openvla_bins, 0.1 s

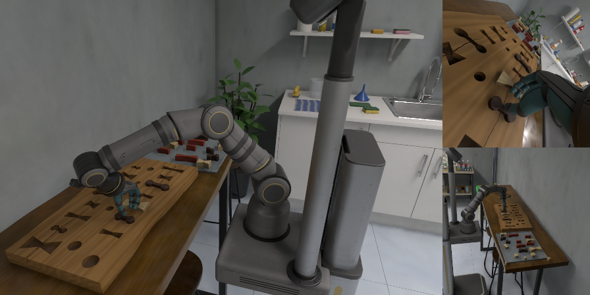R -264 175 835, -1 90 43, 41 -39 82, 22, tips 13 22 104, 20 56 105, 5 56 105. Base. Camera 580, 1 -90 -43

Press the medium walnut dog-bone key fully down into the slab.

128 128 128 128 128 128 65 128 128 128 128 128 128 128 128 128 128 128 128
